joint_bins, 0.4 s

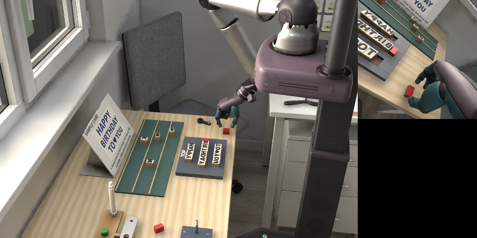R joints 33 94 -22 110 -45 -69 0, 279 -185 36, 0 0 -100, 99 15 0, 18, tips 15 24 124, 15 71 126, 6 44 74, -10 41 66, -21 40 59. Torso joints 913. Base. Camera 11 1352 986, 25 -82 -51, -96 -29 0

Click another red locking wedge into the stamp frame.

129 133 129 122 130 129 128 47 128 128 128 128 128 128 128 128 128 128 128 128 128 128 128 128 128 128 128
